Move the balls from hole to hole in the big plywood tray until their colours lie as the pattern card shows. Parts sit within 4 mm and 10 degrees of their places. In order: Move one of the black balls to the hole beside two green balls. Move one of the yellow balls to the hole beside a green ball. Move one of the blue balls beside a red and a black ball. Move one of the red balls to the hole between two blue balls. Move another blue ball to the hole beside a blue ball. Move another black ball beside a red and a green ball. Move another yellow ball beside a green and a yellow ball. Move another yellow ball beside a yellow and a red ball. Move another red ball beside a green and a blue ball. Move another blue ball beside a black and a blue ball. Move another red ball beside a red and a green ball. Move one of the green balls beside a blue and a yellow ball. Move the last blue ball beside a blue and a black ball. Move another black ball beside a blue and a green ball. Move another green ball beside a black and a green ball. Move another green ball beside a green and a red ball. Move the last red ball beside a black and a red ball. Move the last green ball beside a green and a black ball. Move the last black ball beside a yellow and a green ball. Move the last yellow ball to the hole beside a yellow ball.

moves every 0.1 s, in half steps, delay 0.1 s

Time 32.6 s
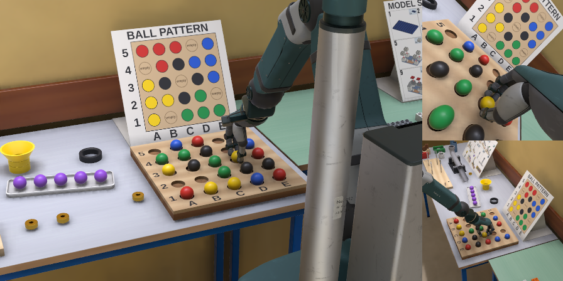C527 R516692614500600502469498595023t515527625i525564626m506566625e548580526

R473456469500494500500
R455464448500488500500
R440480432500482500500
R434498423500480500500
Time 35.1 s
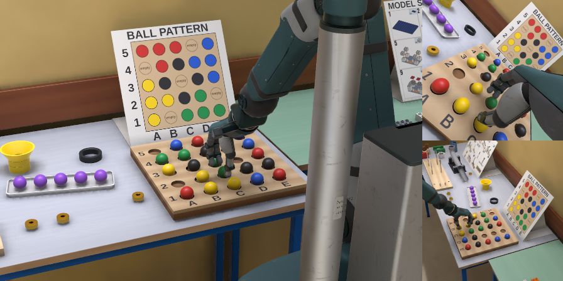C527 R508686585498600503456497590041t515519625i524575625m506574625e552570504

R521510494
R508502500500502500500
R502500502
hold
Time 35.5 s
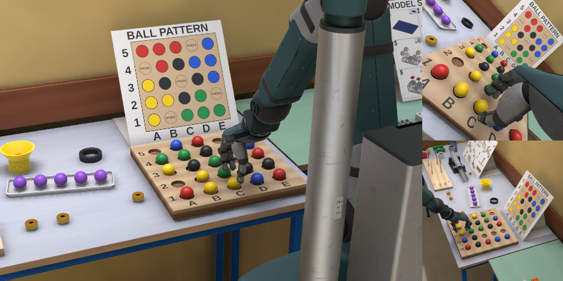C527 R513687583499600503459497591041t515519625i524575625m506574625e553570503

R500504500t500507500i500495500m500495500
R500518500
R500534500
R500530502t500505500i500496500m500495500
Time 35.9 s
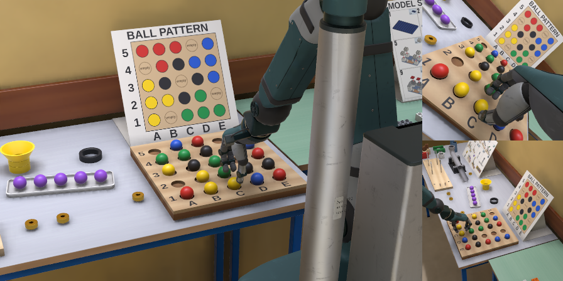C527 R513689583499600503459497591033t515523625i524572625m506571625e553570504

R500516502t500505500i500496500
R500506500500500500500i500496500m500495500
Rt500500499i499495500m501500500
Rt500503499i499499500m500499500
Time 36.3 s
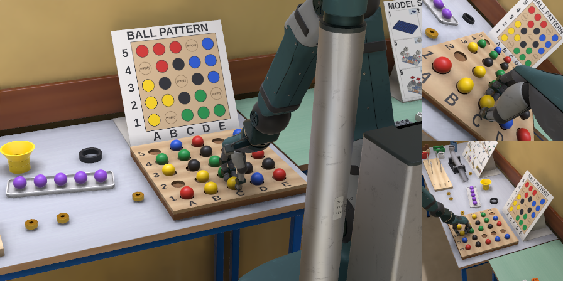C527 R513693583499600503459497591025t515528625i524568625m506567625e551572508

Rt501508498i499498499m500498499
Rm500497499
R500496500t500506499
R500486500
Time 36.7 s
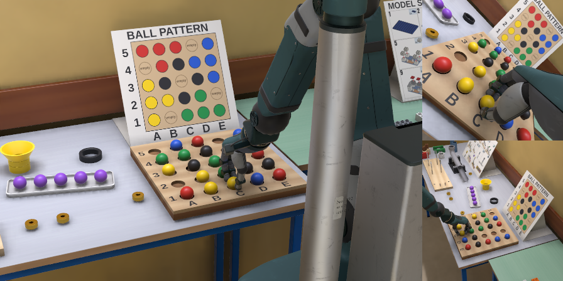C527 R513693583499600503459497591024t515528624i524568625m506567625e551572508

R496474501
R480464502500496500500
R460458502500490500500
R433466503500484500500
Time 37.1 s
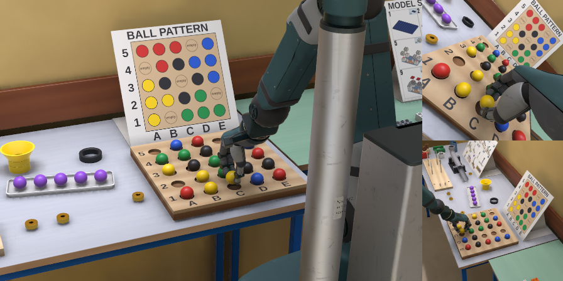C527 R512688583499600503458497591024t515528624i524567625m506567625e552570505

R409480504500482500500t501506499
R397498506498480500500
R401512505500482500500
R421530501500486502500
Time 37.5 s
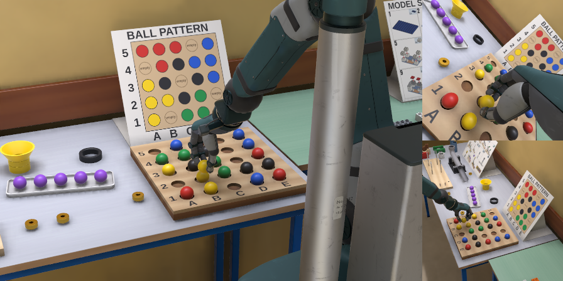C527 R495684585499600502447498585024t515528624i524568625m506567625e548572506

R447542498500492502500
R471540499500496502500
R489528498
R498514498
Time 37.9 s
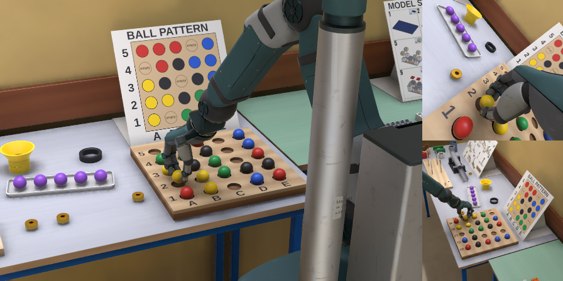C527 R483691585499600502441498581024t516528624i524568625m506567625e540576514

hold
hold
R500500498
hold
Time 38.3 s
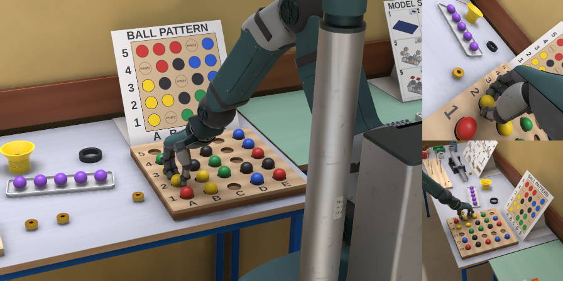C527 R482693585498600502441497581024t516528624i524568625m506567625e539577515

R500500500
Rt500503499i500499500m500498499
R500502500t499500500i500499500m500499500
Rt500498500i500502500m500502500
R500498500t500496500i500504500m500505500
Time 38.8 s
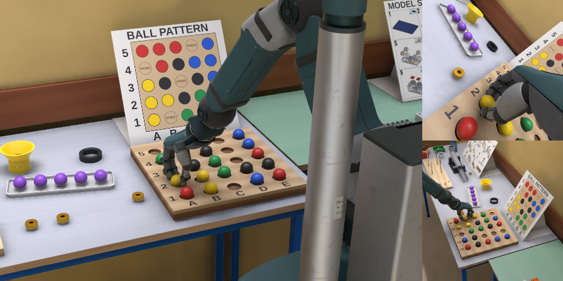C527 R482693585498600502441497581025t515528624i524568625m506567625e539577515

R500492500t500491500i500509500m500508500
R500482500i500506500
R505474493t500495500i500502500
R510468478500498500500t500499500m500501500
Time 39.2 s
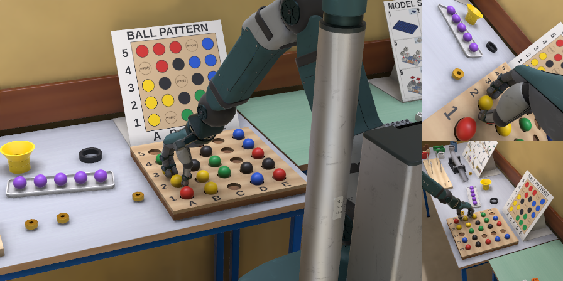C527 R482691585498600502441497581039t515520625i524575625m506574625e540576514

R517472462
R521484449500496500500
R519498451
R515508464
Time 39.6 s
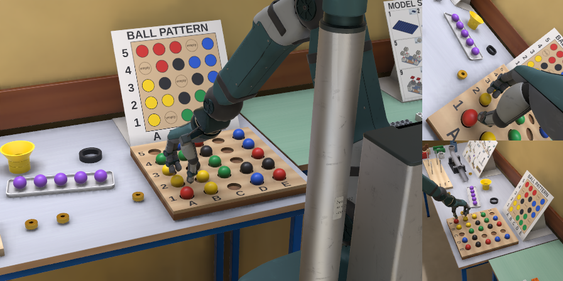C527 R485686577498600503439497580040t515519625i524574625m506575625e545572506

R508510480498498498500
R502506491
hold
R500500500500500500500
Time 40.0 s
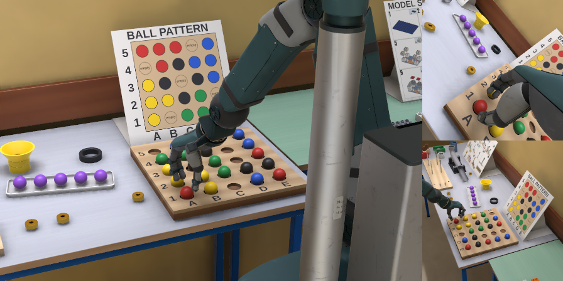C527 R488687572499600502438498579040t515519625i524574625m506575625e546571504

R500500500
hold
R500510500t500506500i500495500m500495500
R500528500
R500534500m500495500
R500524500t500505500i500495500m500495500
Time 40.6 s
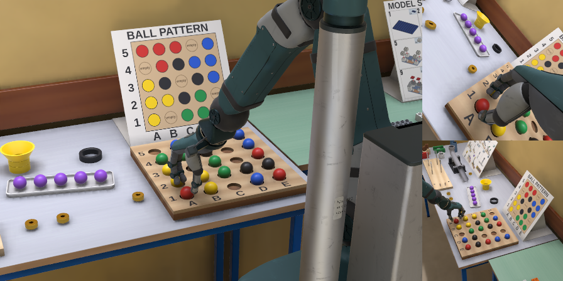C527 R488690572499600502438498579033t515523625i524571625m506571625e545572505

R500510500t500505500m500495500
Rt500505500i500495500m500495500
Rt500501500i500499500m500499500
Rt500505498i499498499m500498499
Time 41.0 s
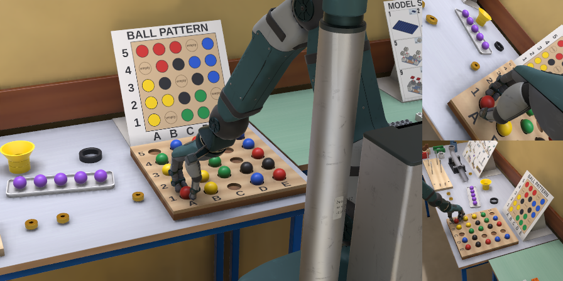C527 R487693572499600502438498579025t515527625i524567625m506567626e543573507

Rt501508498i499498499
R500500500m500497499
R500492500i500496500m500496499
R500480500
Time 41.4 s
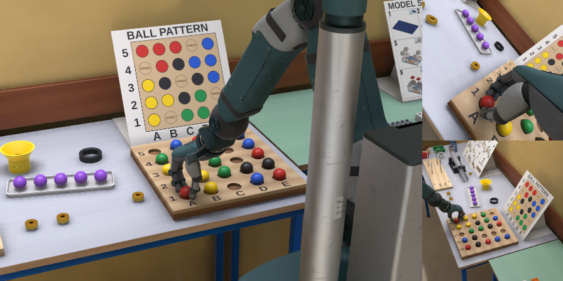C527 R487693572499600502438498579024t515528624i524567625m506567625e543573507

R496468509
R489456529500502500500
R478460553500504500500
R468474578500506500500
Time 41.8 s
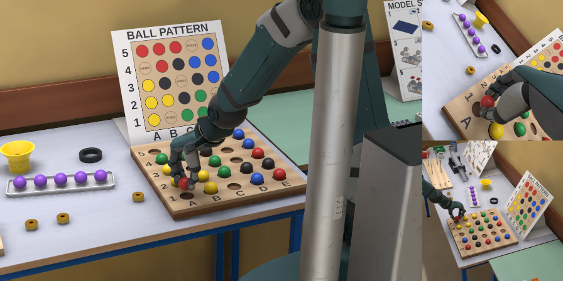C527 R486687575499600502439498579024t515528624i524566626m507566626e545572505

R461488593500506500500
R458496600
R460498599502504502500
R461500601502506502500
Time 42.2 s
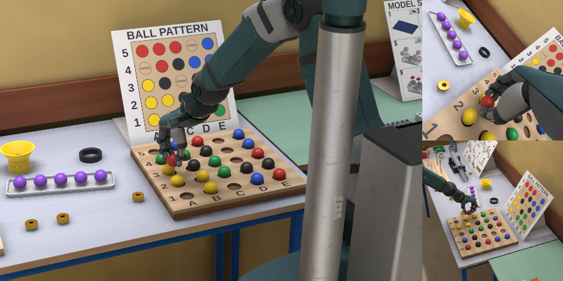C527 R478683593499600501442498581024t515528624i524566626m507566626e539577515

R460504599
R460510597502504500500
R467520584
R477536561502502502500
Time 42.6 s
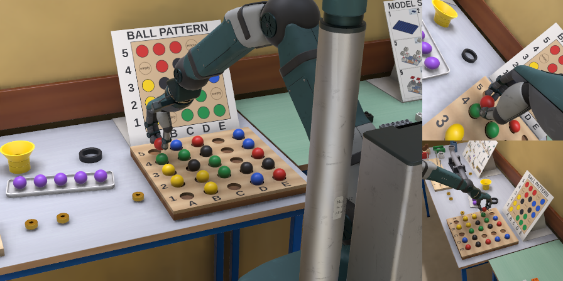C527 R470684615499600501444498583024t515528624i524566626m507566626e532587529

R487542535502502502500
R493536516
R499522504
hold
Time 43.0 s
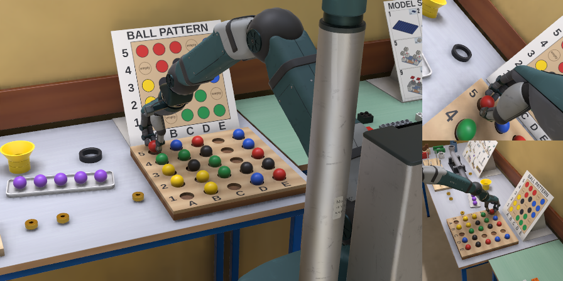C527 R466692624499600502445498584024t515528625i524566626m507566626e527596536

hold
hold
R500502500t500504499i500498499m500498499
Rt499500500i500499500m500499500
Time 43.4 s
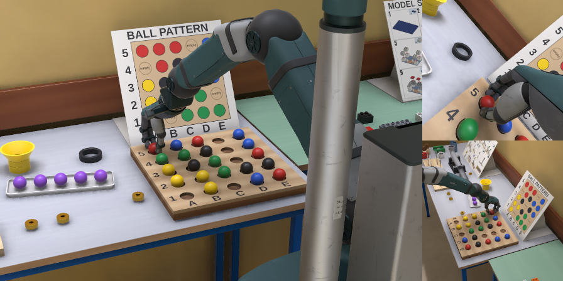C527 R466693624499600502445497584024t515528624i524566626m507566626e527596537

R500500500t500498500i500502500m500502500
R500496498t500496500i500505500m500505500
R500488498t500492500i500510500m500509500
R502478502i500507500m500507500
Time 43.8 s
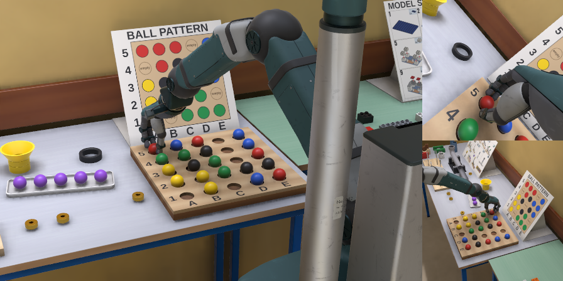C527 R466693624499600502445497584030t515524625i524569626m507570626e527596537

R516468507500504500500t500496500m500504500
R531466514500506500500i499500500
R547476519500508500500m500499500
R553492522500510500500
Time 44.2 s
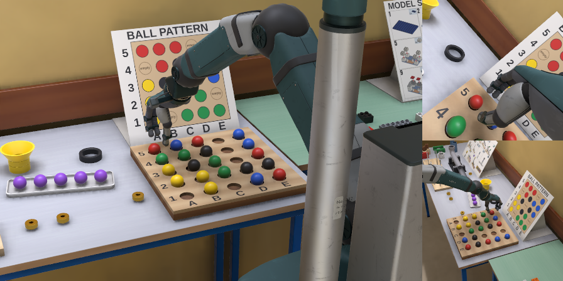C527 R471686626498600503448497585041t515519625i524575626m507575626e530594535

R544506518500508500500
R531510514500506500500
R516508507
R507504503
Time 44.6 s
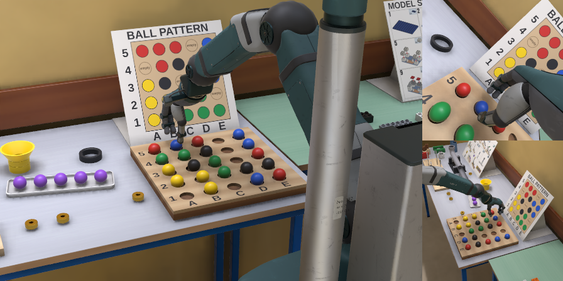C527 R479687629498600502453497588041t515519625i523575626m507574626e533593536

hold
hold
R500518500t500506500i500493500m500494500
R500536500
R500532502i500493500m500494500
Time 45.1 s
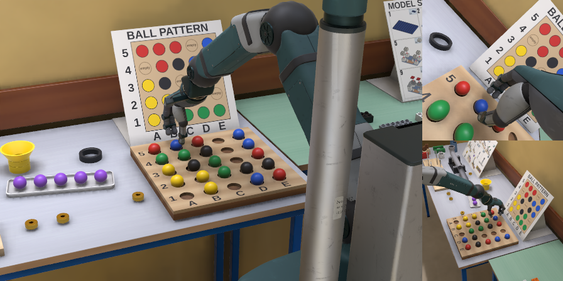C527 R479689629499600503453497588038t515520625i523573626m507573626e533593537

R500516500t500505500i500493500m500494500
R500504500t500505500i500493500m500494500
Rt500502500i500498500m500494500
Rt500503499i500497499m500499499
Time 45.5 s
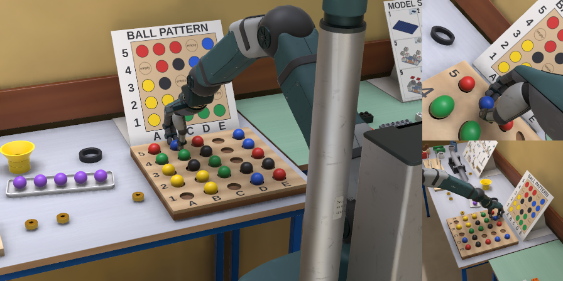C527 R479693629498600503453497588025t515525625i524565626m507565626e532595538

Rt501508498i500495498m500498498
Rt501509497
R500496500t501509498m500497499
R502486500i499495499
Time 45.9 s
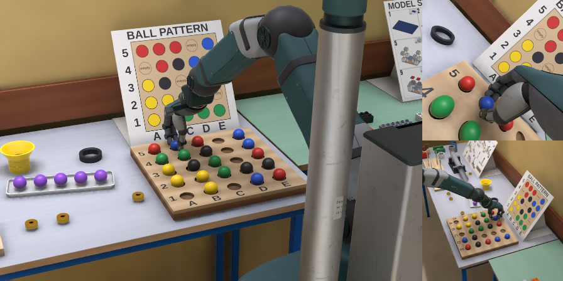C527 R479693629499600503453497588024t515526624i524564626m507565625e532595538

R504474499
R520464498500502500500
R540458496500506500500
R568464495500510500500
